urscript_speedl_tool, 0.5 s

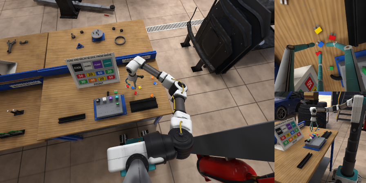R -43 1066 543, -1 100 3, -60 2 -80, 47, tips 0 -30 200, 26 15 200, -26 15 200. Base. Camera 1132, 0 91 41, 100 0 0

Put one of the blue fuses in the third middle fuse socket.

speedl(in_tool([-0.001, -0.007, 0.033, -0.03, 0.03, 0.22]), a=5)
rq_move(187)
set_thumb([0.000, 0.000, 0.000])
set_index([0.000, 0.000, 0.000])
set_middle([0.000, 0.000, 0.000])
set_base([0.000, 0.000, 0.000])
